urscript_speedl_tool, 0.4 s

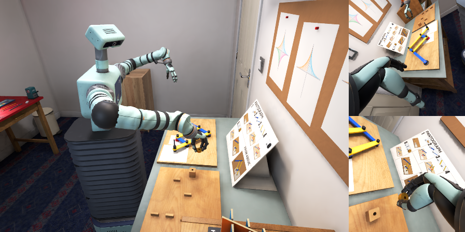R 86 571 753, 0 100 0, 89 0 45, 16, tips 13 24 105, 18 52 105, 3 53 106. L -46 461 1475, 0 100 0, -57 0 82, 81, tips 13 10 103, 18 -89 104, 3 -90 105. Base. Camera 734, -2 46 89, 100 5 0

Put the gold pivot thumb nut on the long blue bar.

speedl(in_tool([-0.007, -0.002, 0.004, 0.00, 0.01, 0.00]), a=5) # right
rq_move(251) # right
set_thumb([0.000, 0.000, 0.000]) # right
set_index([0.000, 0.000, 0.000]) # right
set_middle([0.000, 0.000, 0.000]) # right
speedl(in_tool([0.005, -0.008, -0.003, -0.01, -0.01, 0.00]), a=5) # left
rq_move(0) # left
set_thumb([0.000, 0.000, 0.000]) # left
set_index([0.000, 0.000, 0.000]) # left
set_middle([0.000, 0.000, 0.000]) # left
set_base([0.000, 0.062, 0.000])
